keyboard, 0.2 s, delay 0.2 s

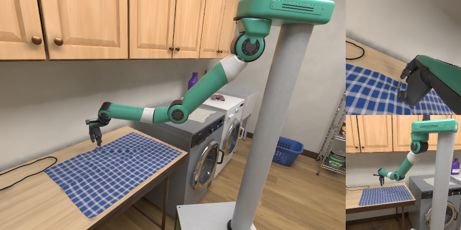R -416 571 987, -1 100 0, -66 -1 75, 40, tips 20 27 152, 31 88 156, 5 86 155. Camera 1393, 3 35 94, 100 -8 0

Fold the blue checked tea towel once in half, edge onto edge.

> a1 f7 w8 e4 thumb 0 0 1 index -1 -1 -1
